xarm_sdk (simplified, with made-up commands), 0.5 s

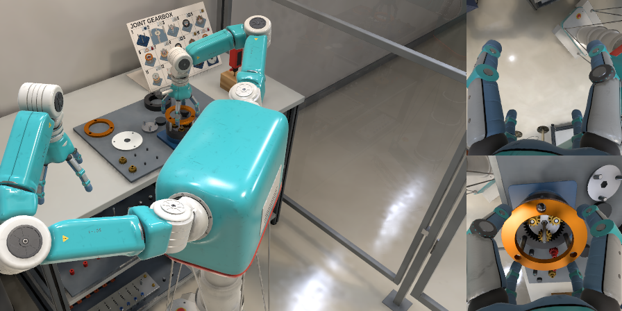R 316 -380 983, 0 0 -100, 24 -97 0, 107, tips 0 -60 125, 60 0 124, 0 60 124, -60 0 124. L 322 269 1205, 0 0 -100, 0 -100 0, 126, tips 0 73 123, 73 0 123, 0 -73 123, -73 0 123. Base. Camera -266 888 1947, 21 -74 -64, -94 -33 6
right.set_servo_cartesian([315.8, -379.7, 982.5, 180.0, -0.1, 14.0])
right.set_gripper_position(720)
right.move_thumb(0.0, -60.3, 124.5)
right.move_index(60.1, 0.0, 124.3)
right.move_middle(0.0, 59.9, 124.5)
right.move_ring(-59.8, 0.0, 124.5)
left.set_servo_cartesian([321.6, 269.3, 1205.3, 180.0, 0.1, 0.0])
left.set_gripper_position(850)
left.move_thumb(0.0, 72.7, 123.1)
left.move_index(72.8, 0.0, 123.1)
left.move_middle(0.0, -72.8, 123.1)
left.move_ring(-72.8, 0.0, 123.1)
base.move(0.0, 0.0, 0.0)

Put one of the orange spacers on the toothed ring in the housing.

right.set_servo_cartesian([315.8, -381.2, 978.0, 180.4, 0.2, 14.0])
right.set_gripper_position(621)
right.move_thumb(0.0, -52.5, 125.5)
right.move_index(45.2, -2.0, 125.3)
right.move_middle(0.0, 46.2, 125.8)
right.move_ring(-46.8, -2.0, 125.5)
left.set_servo_cartesian([321.4, 269.5, 1205.2, 180.0, 0.0, 0.0])
